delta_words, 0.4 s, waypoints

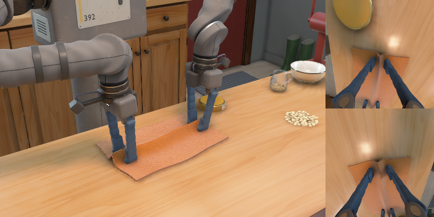R -96 529 809, 7 100 5, -60 0 80, 40. L 92 530 949, -7 100 -5, 60 0 -80, 26. Camera 548, 0 46 89, 100 1 0

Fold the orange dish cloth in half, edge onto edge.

R left 1 down 2 away 1 tipaway 0 close 15 L right 1 away 2 tipaway 0 close 17
